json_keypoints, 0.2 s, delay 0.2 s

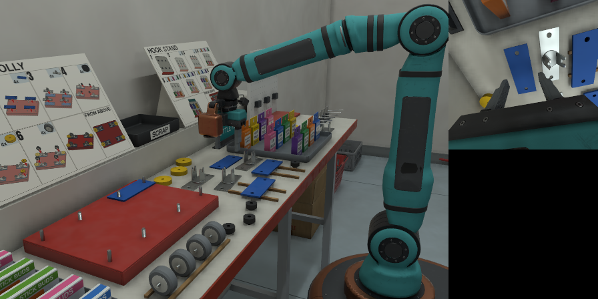R 581 40 58, 0 1 -100, -100 6 0, 61. Base. Camera 38 1196 447, 41 -86 -30, -90 -43 -2
{"arm": {"points": [580.6, 39.0, 177.9, 621.3, 37.2, 58.1, 540.7, 42.1, 57.8]}, "base": [0.0, 0.0, 0.000]}

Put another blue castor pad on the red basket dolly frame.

{"arm": {"points": [581.8, 40.0, 169.8, 622.6, 38.2, 49.9, 542.0, 43.1, 49.6]}}
